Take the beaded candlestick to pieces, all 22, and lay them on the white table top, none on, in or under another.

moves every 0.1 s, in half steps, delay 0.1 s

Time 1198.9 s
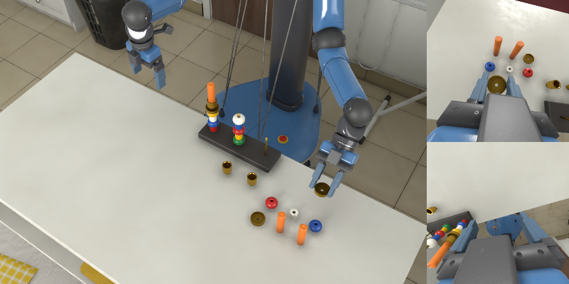C551 R436753517500600500425500566094e462718588 L559783427460571442417500556042e573743542

L518550478
L509546487
L505544494
L503538499
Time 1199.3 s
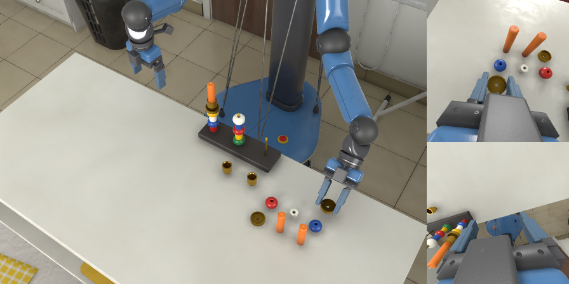C551 R436753517500600500425500566094e462718588 L561794424460571442417500556042e574740537

L502530501
L499518502
L499508502
hold
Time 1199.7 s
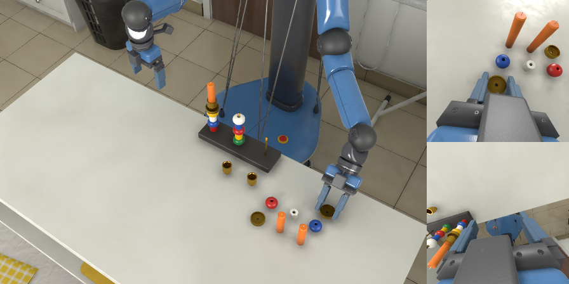C551 R436753517500600500425500566094e462718588 L561798424460571442417500556042e575740536

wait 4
L500500500
L501502498
hold
L500500500
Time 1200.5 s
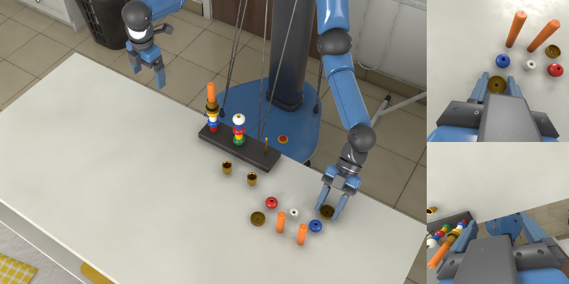C551 R436753517500600500425500566094e462718588 L561798424460571442417500556042e575739536

L500502500
hold
L499500502
L501500503
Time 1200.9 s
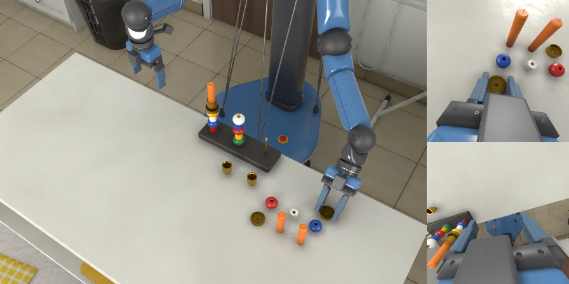C551 R436753517500600500425500566094e462718588 L561799424461571442417500556042e575739536

L502502501
L500502500
L500498500
hold
hold
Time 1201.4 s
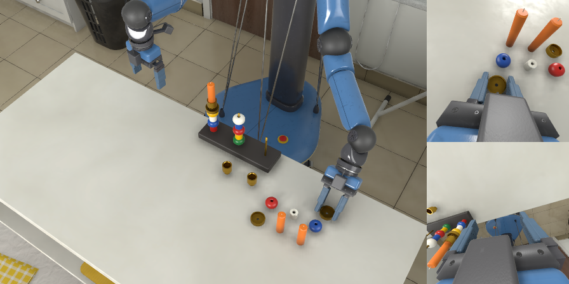C551 R436753517500600500425500566094e462718588 L561799424461571442417500556042e575739536

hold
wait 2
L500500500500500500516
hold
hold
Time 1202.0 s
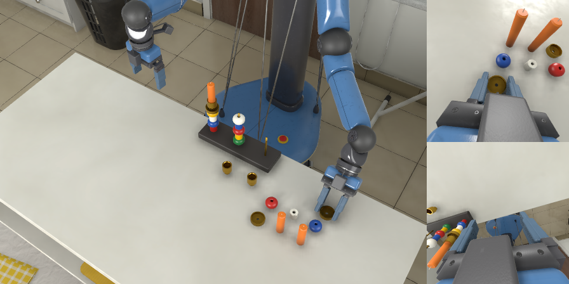C551 R436753517500600500425500566094e462718588 L561799424461571442417500556042e575739536

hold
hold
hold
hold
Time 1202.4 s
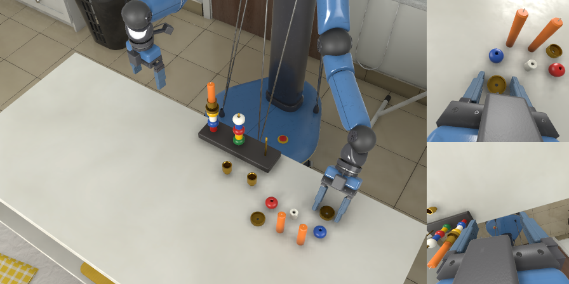C551 R436753517500600500425500566094e462718588 L561799424461571442417500556058e575739536

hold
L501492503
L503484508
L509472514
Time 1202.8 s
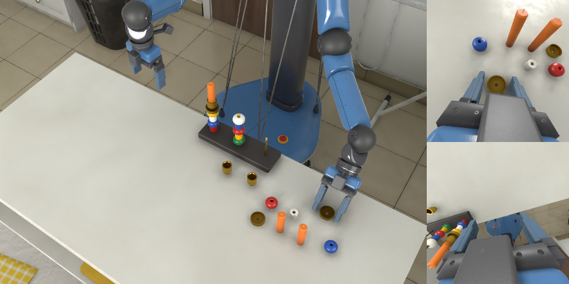C551 R436753517500600500425500566094e462718588 L561797424460571442417500556058e575740537

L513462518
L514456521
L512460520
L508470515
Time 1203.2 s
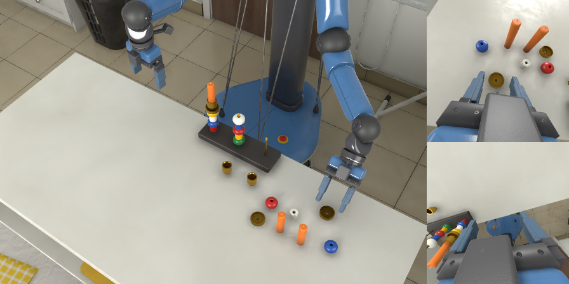C551 R436753517500600500425500566094e462718588 L564789428461571442417500556058e575743542

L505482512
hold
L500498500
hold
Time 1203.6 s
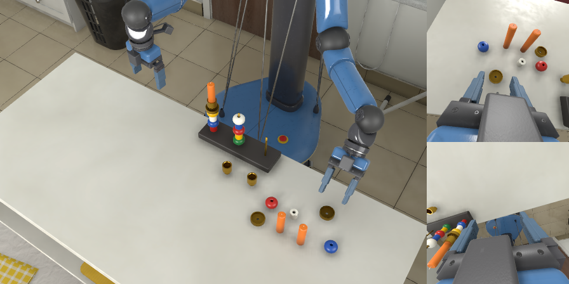C551 R436753517500600500425500566094e462718588 L565786430461571442417500556058e575744544

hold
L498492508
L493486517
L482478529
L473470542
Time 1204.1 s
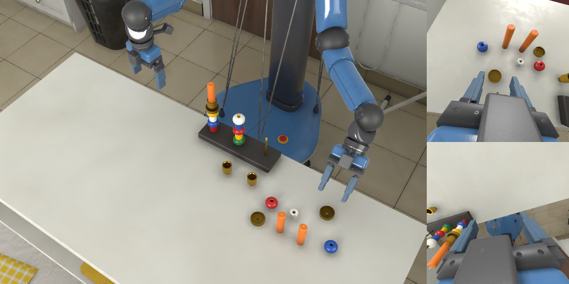C551 R436753517500600500425500566094e462718588 L564784433461571442417500556058e574746547

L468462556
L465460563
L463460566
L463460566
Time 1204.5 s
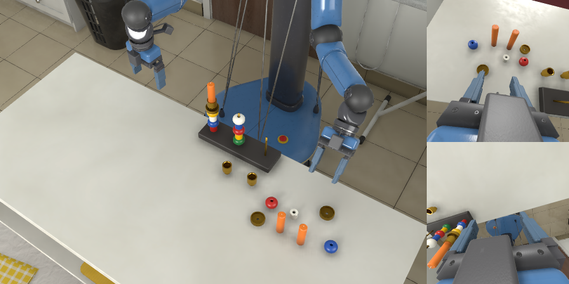C551 R436753517500600500425500566094e462718588 L557775445461571441417501556058e571751559

L462460564
L459462560
L456468563
L453474568
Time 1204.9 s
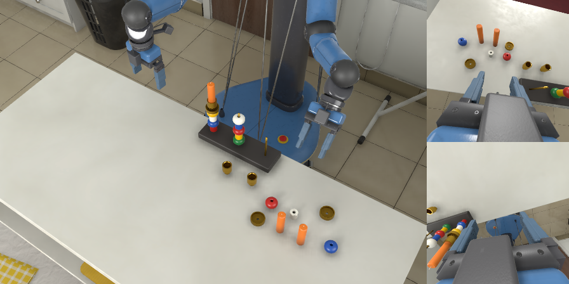C551 R436753517500600500425500566094e462718588 L548767460461571441417501556058e569753571

L448478570
L442480567
L441482564
L441486564
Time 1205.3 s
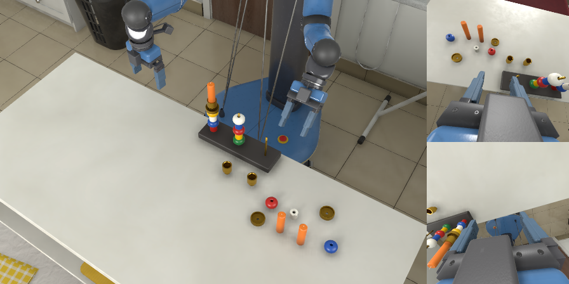C551 R436753517500600500425500566094e462718588 L536762475461571441417501556058e568755582

L436492561
L431494558
L431496554
L433498546
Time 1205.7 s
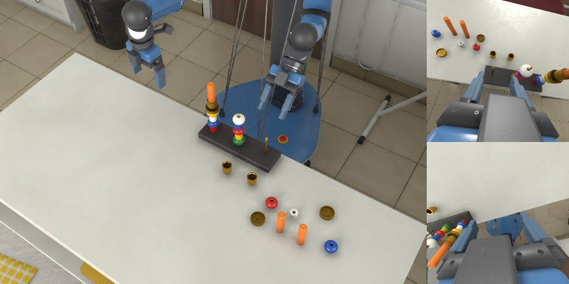C551 R436753517500600500425500566094e462718588 L522760489461571441417501556058e570755590

L439504531
L448510513
L458516494
L466520480
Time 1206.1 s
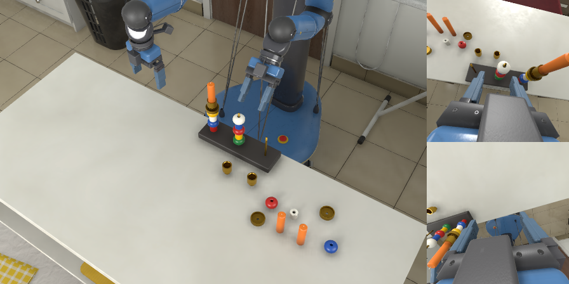C551 R436753517500600500425500566094e462718588 L509762494461571441417500556058e570755588

L471520469
L475520466
L481516472
L489512483
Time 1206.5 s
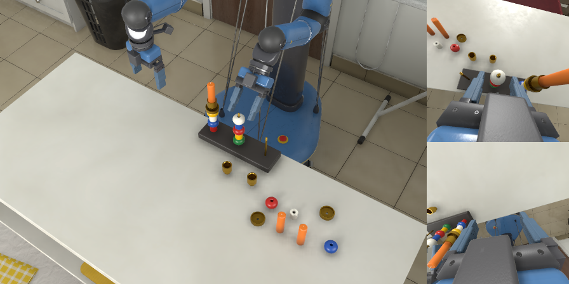C551 R436753517500600500425500566094e462718588 L502766487461571442417500556058e566755583

L495506493
hold
hold
hold
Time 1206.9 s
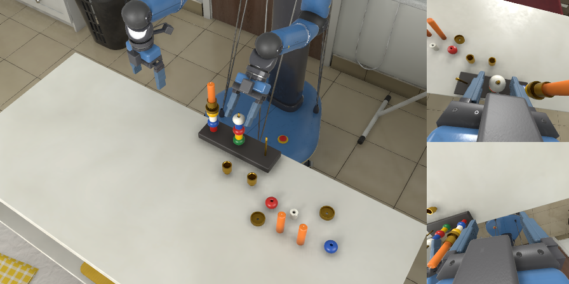C551 R436753517500600500425500566094e462718588 L501768486461571442417500556058e566755582

hold
L502500501500500500497
hold
L500498500
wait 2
L500500500500500500497
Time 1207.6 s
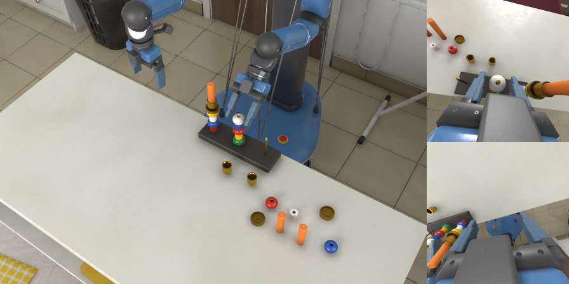C551 R436753517500600500425500566094e462718588 L501768486461571442417500556055e566755582

hold
L500500500499500502497
hold
L502500501500500500497
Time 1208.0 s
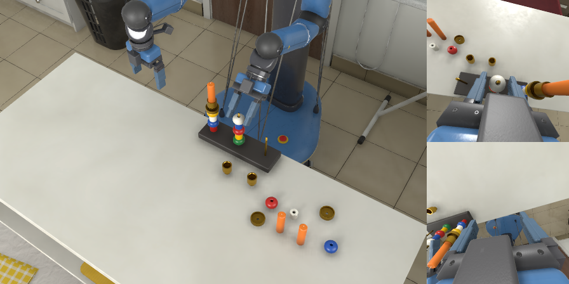C551 R436753517500600500425500566094e462718588 L501768486460570441417500556049e566755582

hold
L500498500500500500497
hold
L499498502500500500497
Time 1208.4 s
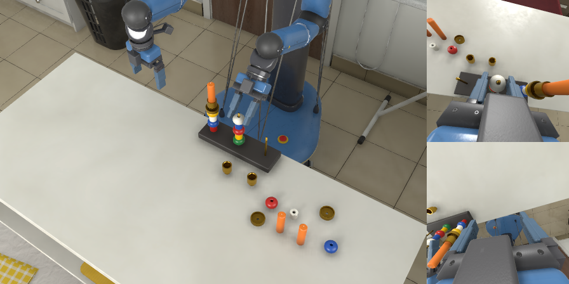C551 R436753517500600500425500566094e462718588 L501768486460571442417500556043e566755582

hold
L500500500500500500497
hold
L500500500500500500497
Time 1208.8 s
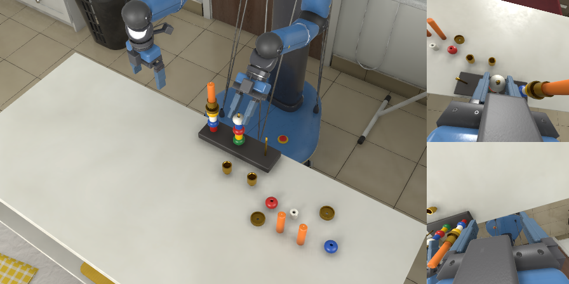C551 R436753517500600500425500566094e462718588 L501768486460571442417500556037e566755582

hold
L502500501500500500497
hold
L500500500500500500497
L500500500500500500497
L500500500500500500497
L500500500500500500497
L500500500500500500497
L500500500498500499497
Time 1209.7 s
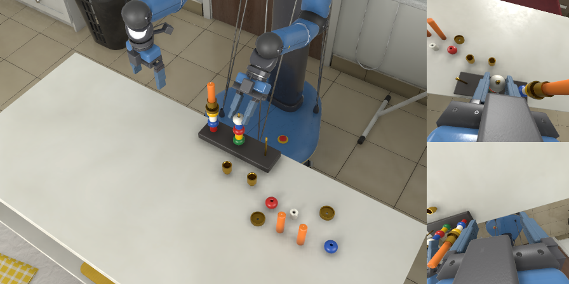C551 R436753517500600500425500566094e462718588 L501768486460570441417500556035e566755582

L500500500498500499497
L500500500500500500497
L500494500500500500497
L500486500500500500497
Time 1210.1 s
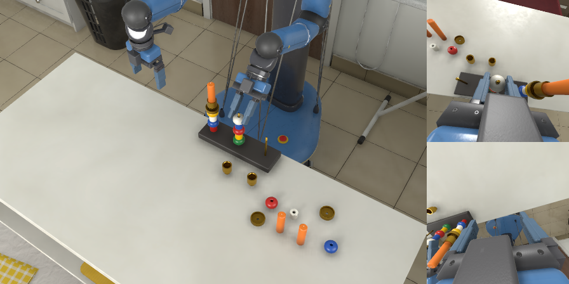C551 R436753517500600500425500566094e462718588 L501767486460570441417500556035e566755582

L500474500500500500497
L500464500500500500497
L500458500500500500497
L500458500500500500497
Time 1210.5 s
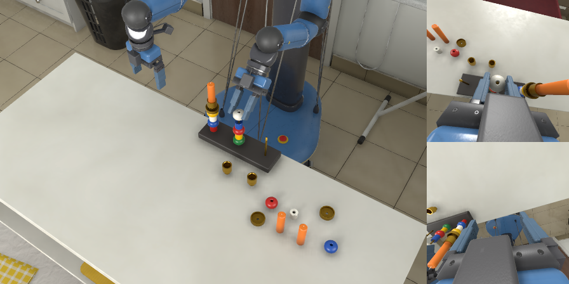C551 R436753517500600500425500566094e462718588 L501760486460570441417500556035e564754580

L505460496500500500497
L513462489500500500497
L528474476
L546486461
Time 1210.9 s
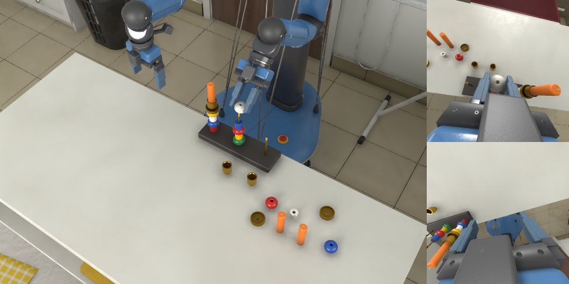C551 R436753517500600500425500566094e462718588 L504752483460570441417500556035e562754576

L557496448
L563500440
L569502437
L572502441
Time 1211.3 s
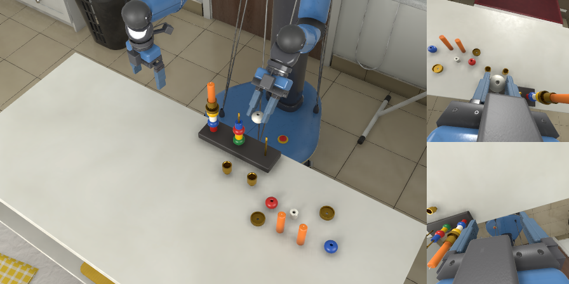C551 R436753517500600500425500566094e462718588 L518752470460570441418500557035e563753569

L569506442
L565512441
L557526444
L547544446
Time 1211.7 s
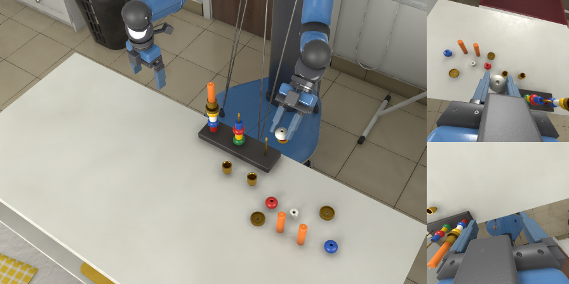C551 R436753517500600500425500566094e462718588 L532756457460570442418500557035e565751562

L539558448
L532564451
L527568453
L523568451
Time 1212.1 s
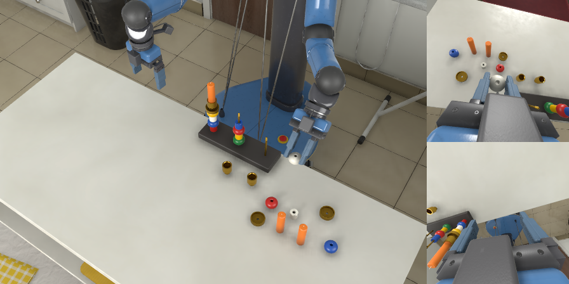C551 R436753517500600500425500566094e462718588 L540770445460570441417500557035e567750557

L522568453
L520564458
L515560467
L511550479
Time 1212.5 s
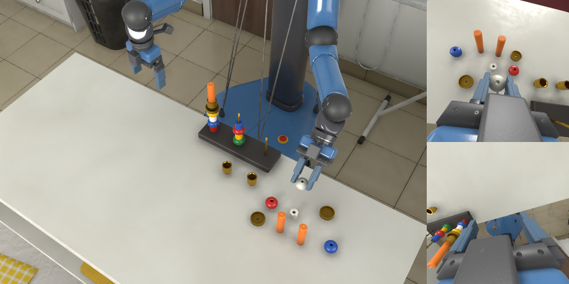C551 R436753517500600500425500566094e462718588 L544785436460570441417500556035e568747550

L507544490
L504544497
L502540501
L502528501
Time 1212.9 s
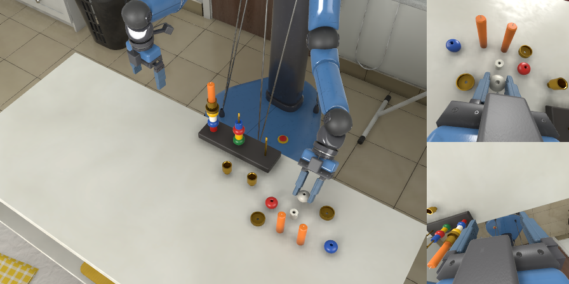C551 R436753517500600500425500566094e462718588 L546794434460570441417500556035e569747548

L502516501
L500506500
hold
hold
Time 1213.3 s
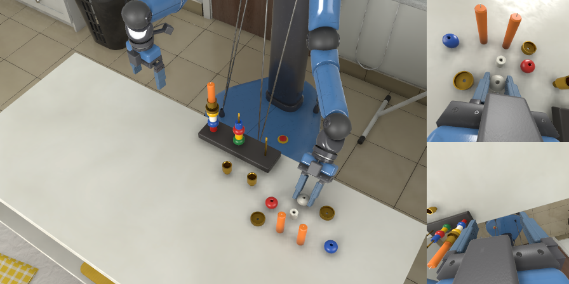C551 R436753517500600500425500566094e462718588 L546797434460570441417500556035e569746548

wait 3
L500500500
hold
L501502498
hold
L500502500
hold
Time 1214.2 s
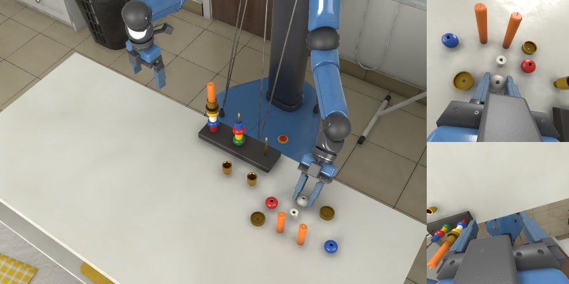C551 R436753517500600500425500566094e462718588 L546797434460570441417500556035e569746548

L501502503
hold
hold
L500500500
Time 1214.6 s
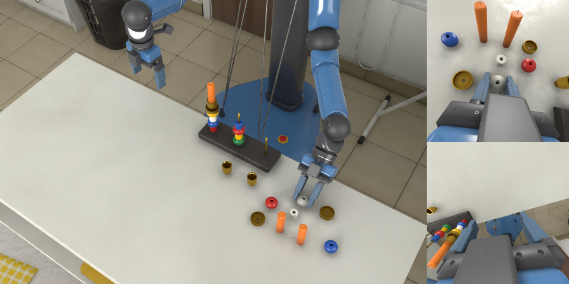C551 R436753517500600500425500566094e462718588 L546798434460570441417500556035e569746548

L500502500
L500502500
L500504500
L500500500
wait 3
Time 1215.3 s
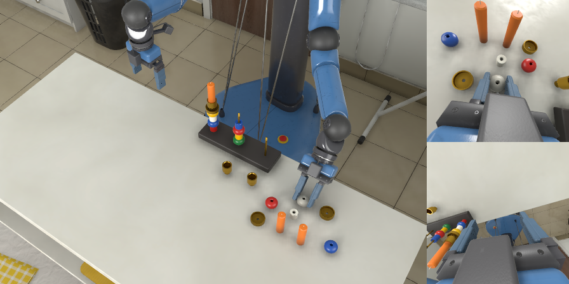C551 R436753517500600500425500566094e462718588 L546798434460570441417500556035e569746548

hold
hold
L500500500500500500519
hold
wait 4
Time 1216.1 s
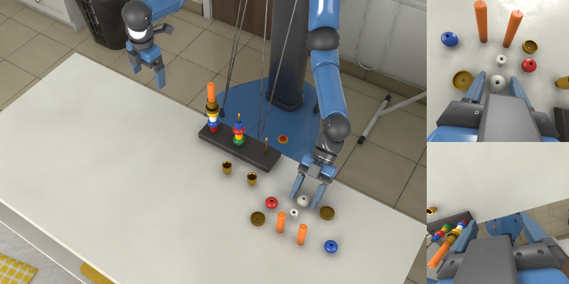C551 R436753517500600500425500566094e462718588 L546798434460570441417500556054e569746548

hold
L501494503
L503486506
L508472511
L512462515
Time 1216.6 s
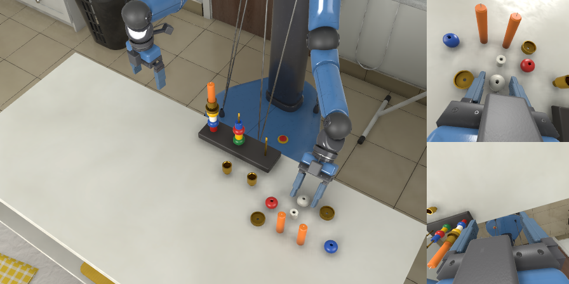C551 R436753517500600500425500566094e462718588 L547795435460570441417500556054e569747550

L513458518
L511460517
L507472513
L503484508
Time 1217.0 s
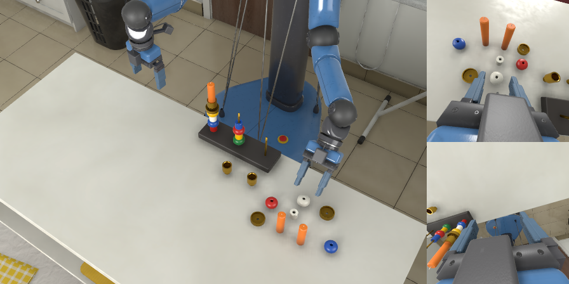C551 R436753517500600500425500566094e462718588 L549786439460570441417500556054e570749553

L501492503
L502498501
hold
hold
L497494505
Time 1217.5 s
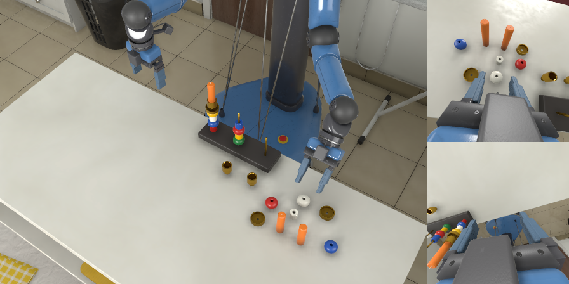C551 R436753517500600500425500566094e462718588 L549786439460570441417500556054e570749554

L495488513
L492478528
L489470542
L485460553
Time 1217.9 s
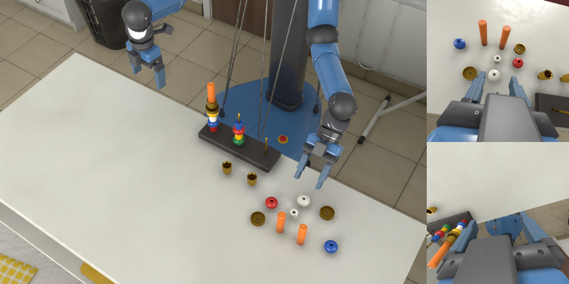C551 R436753517500600500425500566094e462718588 L548782444460570441417500556054e569751559

L483454563
L479452566
L477456565
L473464565
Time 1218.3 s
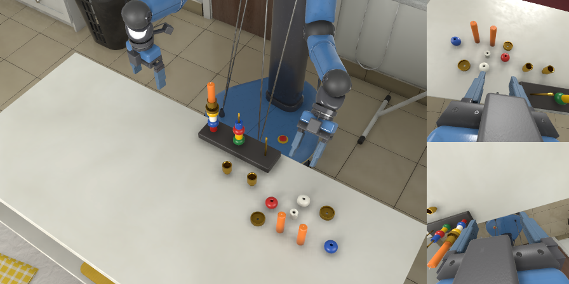C551 R436753517500600500425500566094e462718588 L544772458461570441417501556054e568753571

L466472564
L457478565
L448484565
L443490565
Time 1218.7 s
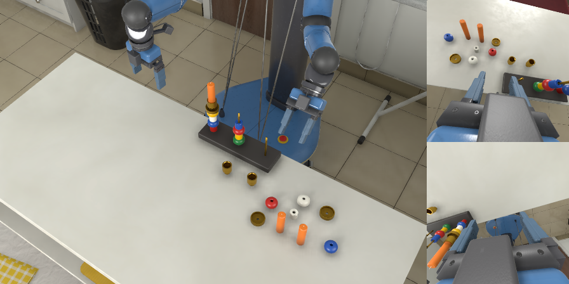C551 R436753517500600500425500566094e462718588 L536767472461570441417501556054e568755582

L443494565500500500503
L444500563
L442504558502502501497
L440504550502502501497
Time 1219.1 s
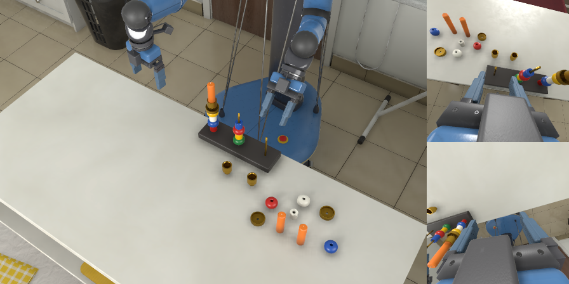C551 R436753517500600500425500566094e462718588 L523766487461571441417501556057e571754592

L440504541
L445510523500500500497
L452514504
L461516488499500502497
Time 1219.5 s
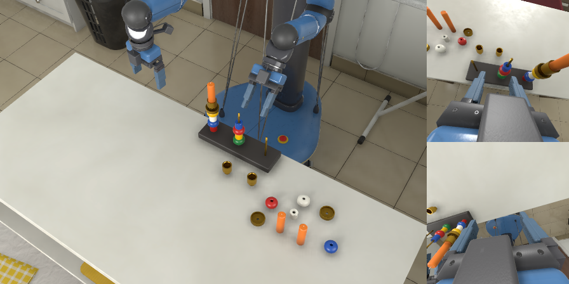C551 R436753517500600500425500566094e462718588 L510768494461571441417501556054e572754592

L469520477499500502497
L476520472
L479518471
L485514476
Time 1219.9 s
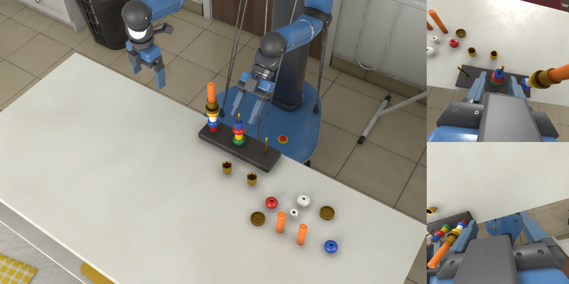C551 R436753517500600500425500566094e462718588 L504772489461570441417501556050e569755586

L490508485
hold
hold
L500498500
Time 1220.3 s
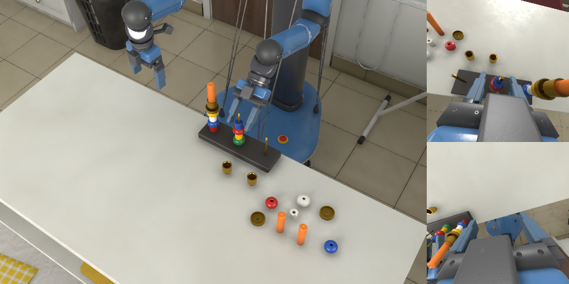C551 R436753517500600500425500566094e462718588 L502774486461570441417500556050e567755585

hold
L500500500500500500497
L496500498500500500497
L495498497500500500497
hold
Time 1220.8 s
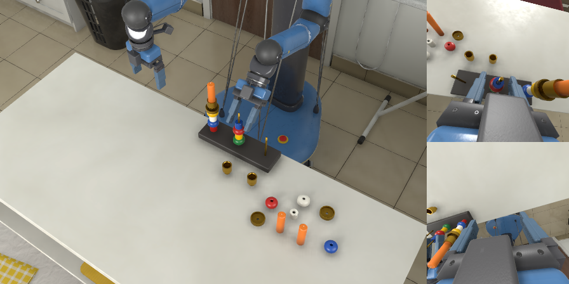C551 R436753517500600500425500566094e462718588 L501774485461570441417500556050e567755584

L497498501
L500498500500502500497
L500500500
L500500500500500500497
